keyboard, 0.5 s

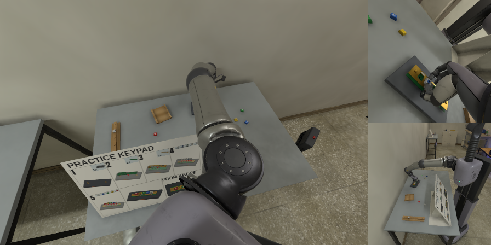R 141 653 489, 2 100 1, 1 1 -100, 4, tips 14 26 89, 15 49 90, 5 37 56, -8 35 51. Base. Head -50 60. Camera 677, 0 86 51, 100 0 0

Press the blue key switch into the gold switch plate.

> d2 r4 k2 l7 x3
